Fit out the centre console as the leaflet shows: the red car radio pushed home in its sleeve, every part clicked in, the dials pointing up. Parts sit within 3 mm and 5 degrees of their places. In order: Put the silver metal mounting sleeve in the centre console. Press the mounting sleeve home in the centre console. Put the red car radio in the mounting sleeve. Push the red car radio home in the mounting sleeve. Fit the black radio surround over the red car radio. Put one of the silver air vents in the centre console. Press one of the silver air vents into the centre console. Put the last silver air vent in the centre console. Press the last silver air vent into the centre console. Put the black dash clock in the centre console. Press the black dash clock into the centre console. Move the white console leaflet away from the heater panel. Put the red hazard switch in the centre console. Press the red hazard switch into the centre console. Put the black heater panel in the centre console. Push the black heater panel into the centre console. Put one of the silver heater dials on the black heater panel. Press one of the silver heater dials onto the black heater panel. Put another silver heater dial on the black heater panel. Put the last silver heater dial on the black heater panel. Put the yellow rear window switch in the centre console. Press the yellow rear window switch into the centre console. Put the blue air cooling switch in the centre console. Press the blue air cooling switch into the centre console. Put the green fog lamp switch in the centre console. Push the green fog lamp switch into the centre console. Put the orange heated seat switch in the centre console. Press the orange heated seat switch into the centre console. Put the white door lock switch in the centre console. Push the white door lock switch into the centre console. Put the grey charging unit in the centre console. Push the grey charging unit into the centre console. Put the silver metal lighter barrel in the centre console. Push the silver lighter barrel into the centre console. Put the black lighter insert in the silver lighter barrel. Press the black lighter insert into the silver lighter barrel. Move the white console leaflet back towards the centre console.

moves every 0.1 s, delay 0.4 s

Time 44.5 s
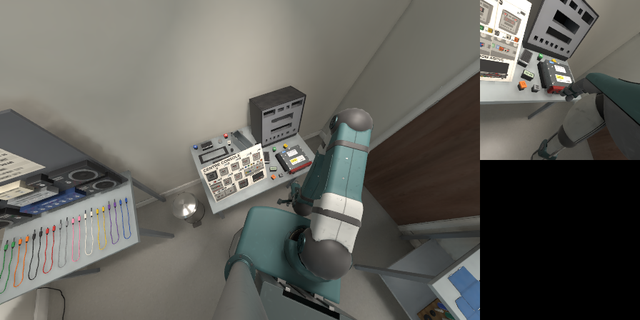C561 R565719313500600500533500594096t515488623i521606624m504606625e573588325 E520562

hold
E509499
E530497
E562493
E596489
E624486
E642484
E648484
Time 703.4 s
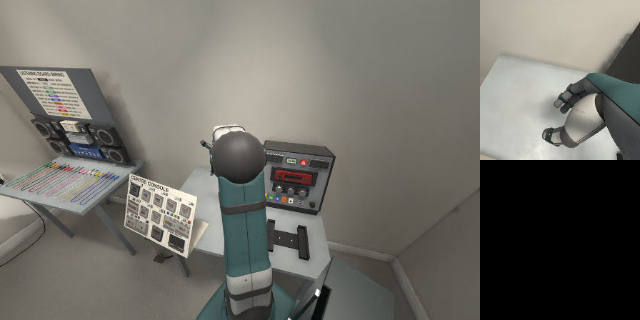C535 R465632409453588492548533581040t515520624i521574626m504574625e494541308 E450536

hold
R477498504495497499500 B500500500
R453497507491493499500
R441497506489491498500
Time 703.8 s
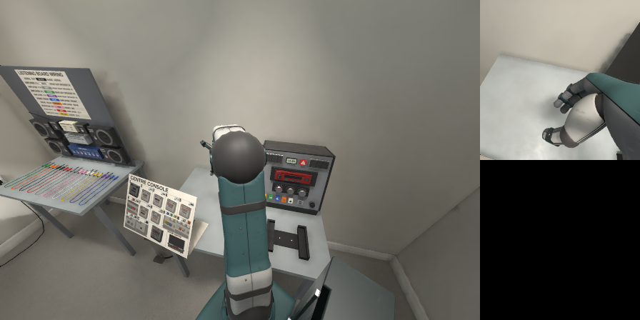C535 R465632409453588492548533581040t515520624i521574626m504574625e495541308 E450536

R441496500489492497500
R441494494489492497500
R441495491490492497500
R442496487490492496500
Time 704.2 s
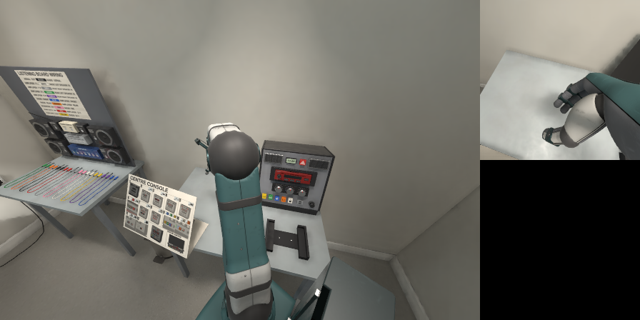C535 R455632410454587484544538581040t515520624i521574626m504574625e491544313 E450536

R445497483490492495500
R448499479491492495500
R452500477492493495500
R460502478494495496500
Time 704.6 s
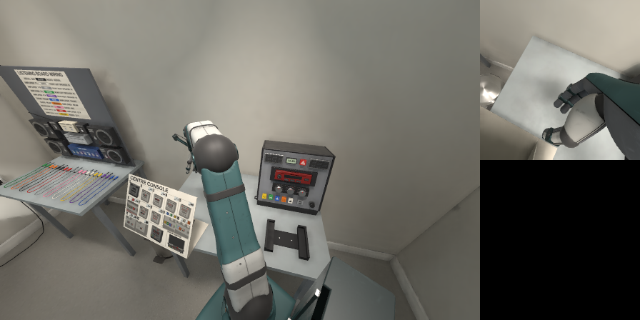C535 R431630408461585465537549579040t515520624i521574626m504574625e481551323 E450536

R469506480495496497500
R481511483497497498500
R489514486
R494515487
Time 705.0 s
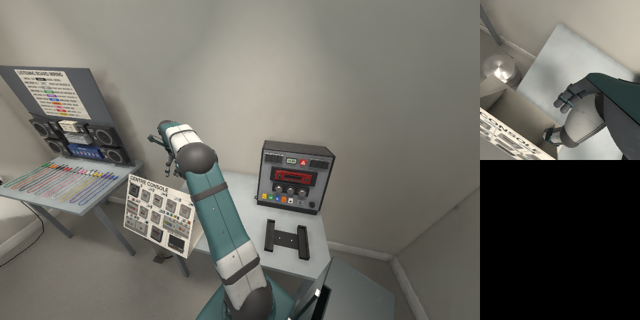C535 R410629399472582449532558575040t515520624i521574626m504574625e468559328 E450536

R495515489500500500500
R496513491
R498509494
R499505496
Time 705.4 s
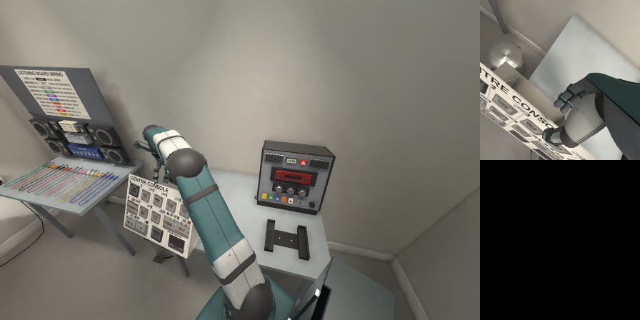C535 R400633391477580444530560574040t515520624i521574626m504574625e462563328 E450536

R499504498
R499504498
hold
R500501499
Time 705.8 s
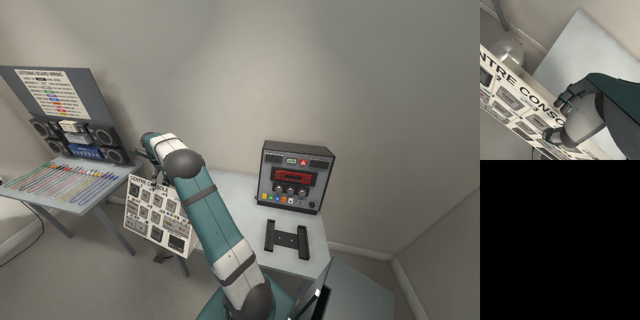C535 R399638387477580444530560574040t515520624i521574626m504574625e462562327 E450536

R501501499
hold
hold
hold
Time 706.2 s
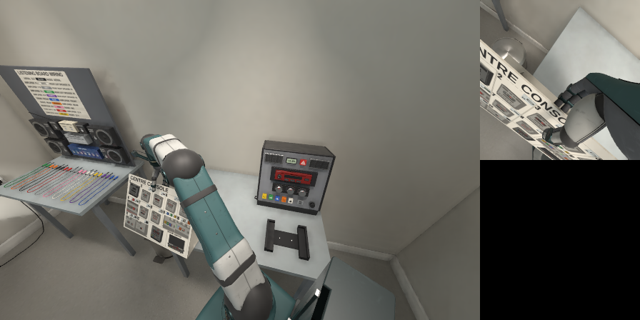C535 R398640386477580444530560574040t515520624i521574626m504574625e461562326 E450536

hold
hold
R501499499
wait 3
Rt500507500i500494500m500495500
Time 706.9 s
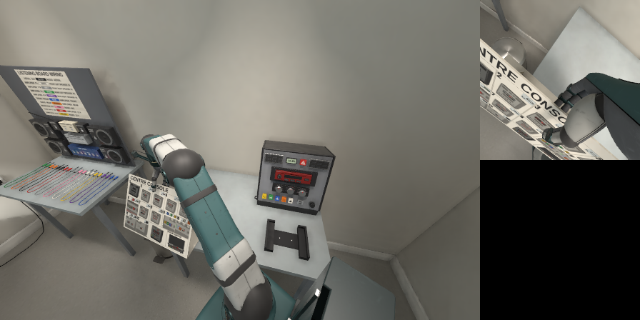C535 R398640386477580444530560574040t515520624i521574626m504574625e461562326 E450536

hold
Ri500494500m500495500
Rt500505500i500494500m500495500
Rt500504500i500494500m500495500
Rt500504500i500493500m500495500
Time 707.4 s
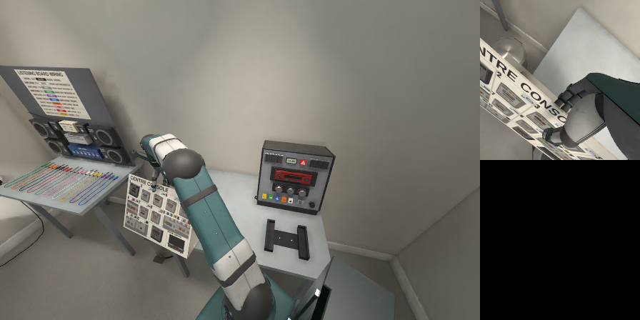C535 R399640386477580444530560574037t515521625i521573626m504573625e462561326 E450536

Rt500504500i500493500m500494500
Rt500504500i500493500m500494500
Rt500505500i500493500m500494500
Rt500505500i500498500m500494500
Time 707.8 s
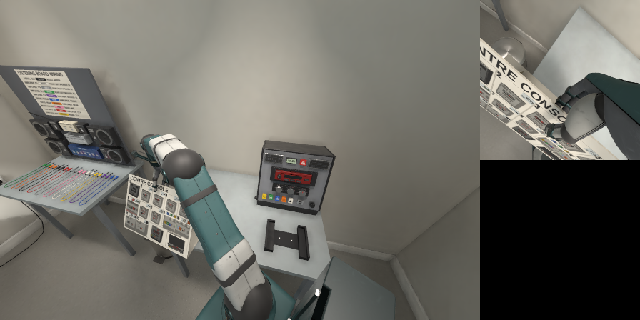C535 R399640386477580444530560574022t515528625i521565626m504566626e462561326 E450536

Rt500505500i500499499m500494500
R500500499t500505500m500494500
Rt500505500m500499500
Rt500505500m500501499
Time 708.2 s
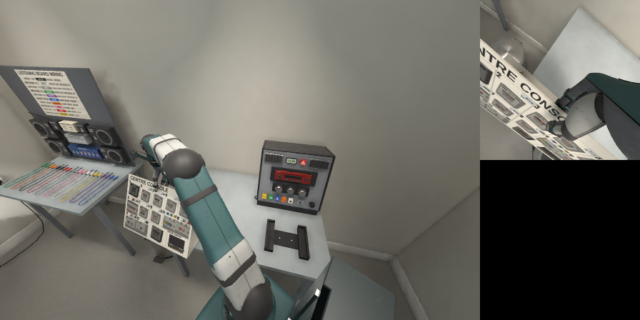C535 R399640386477580444530560574010t515533625i522557626m504559626e462561326 E450536

R500499500t501510496i499494498m500495497
R499493497t502520491i498486494m501489495
R498487493t504529485i498479490m501484493
R497482491t504528485i499481491m501486493
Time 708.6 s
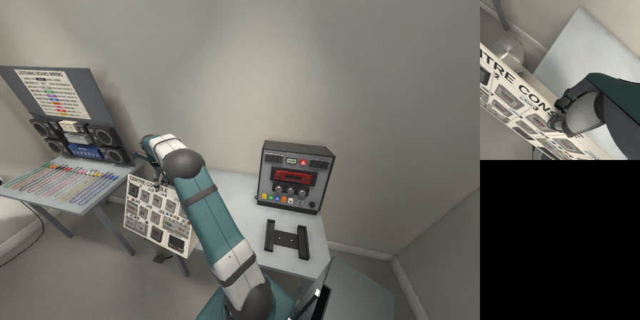C535 R399640386477580444530560574002t515538625i522556625m504554626e462561326 E450536

R497480493
R498479495t503529485m501488494
R500479496
R501480498
